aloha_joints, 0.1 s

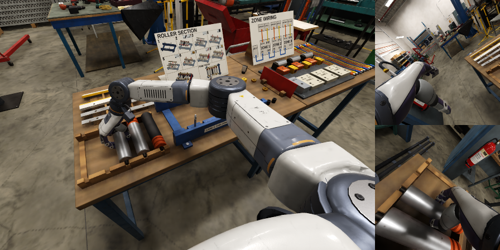R joints 80 16 -88 69 100 -63 -42, 590 22 36, 0 -14 -99, 0 99 -14, 41, tips 15 18 124, 24 74 125, 6 74 125, -10 41 60, -21 40 54. L joints 92 98 -53 129 81 -68 35, 441 395 374, 42 0 -91, -91 0 -42, 96, tips 15 12 123, 21 -106 124, 4 -106 125, -13 -107 122, -28 -104 102. Torso joints 677. Base. Camera 122 -36 539, 61 -31 -72, -45 -89 0
[1.607, 1.709, -0.917, 2.243, 1.421, -1.193, 0.607, 1.00, 0.015, 0.012, 0.123, 0.021, -0.106, 0.124, 0.004, -0.106, 0.125, -0.013, -0.107, 0.122, -0.028, -0.104, 0.102, 1.393, 0.273, -1.531, 1.198, 1.746, -1.108, -0.738, 0.43, 0.015, 0.018, 0.124, 0.024, 0.074, 0.125, 0.006, 0.074, 0.125, -0.010, 0.041, 0.060, -0.021, 0.040, 0.054, 0.677, 0.000, 0.000, 0.000]

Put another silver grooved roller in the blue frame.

[1.607, 1.710, -0.917, 2.244, 1.421, -1.192, 0.607, 1.00, 0.015, 0.012, 0.123, 0.021, -0.106, 0.124, 0.004, -0.106, 0.125, -0.013, -0.107, 0.122, -0.028, -0.104, 0.102, 1.398, 0.271, -1.529, 1.198, 1.748, -1.113, -0.734, 0.27, 0.018, 0.053, 0.114, 0.022, 0.056, 0.121, 0.006, 0.056, 0.119, -0.010, 0.042, 0.057, -0.021, 0.040, 0.052, 0.677, 0.000, 0.000, 0.000]
